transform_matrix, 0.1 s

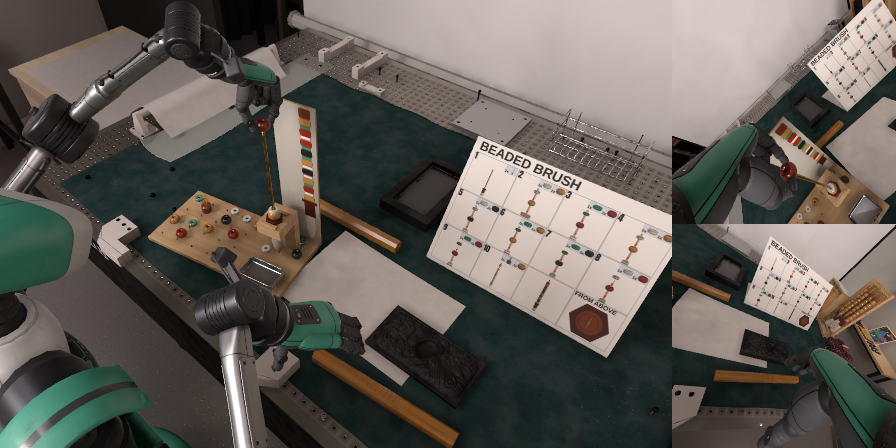R 382 -311 1033, 0 0 -100, 92 -38 0, 96, tips 15 -12 123, 21 106 124, 4 106 125, -13 107 122, -28 104 102. L 594 8 1189, 0 0 -100, -99 12 0, 12, tips 15 -28 124, 15 -64 125, 7 -45 63, -10 -43 56, -22 -42 51. Base. Camera 116 -598 1706, 52 47 -72, 66 -75 -1
right matrix: 0.382 0.924 0.001 0.382 0.924 -0.382 -0.003 -0.311 -0.003 0.002 -1.000 1.033; gripper: 0.096; thumb: 0.015 -0.012 0.123; index: 0.021 0.106 0.124; middle: 0.004 0.106 0.125; ring: -0.013 0.107 0.122; little: -0.028 0.104 0.102
left matrix: -0.124 -0.992 0.001 0.594 -0.992 0.124 0.002 0.008 -0.002 0.000 -1.000 1.189; gripper: 0.012; thumb: 0.015 -0.028 0.124; index: 0.015 -0.064 0.125; middle: 0.007 -0.045 0.063; ring: -0.010 -0.043 0.056; little: -0.022 -0.042 0.051
base: 0.000 0.000 0.000

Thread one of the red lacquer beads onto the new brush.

left matrix: -0.124 -0.992 0.001 0.593 -0.992 0.124 0.002 0.009 -0.002 0.000 -1.000 1.188; gripper: 0.000; thumb: 0.016 -0.040 0.121; index: 0.017 -0.054 0.122; middle: 0.006 -0.045 0.063; ring: -0.011 -0.043 0.056; little: -0.021 -0.041 0.051
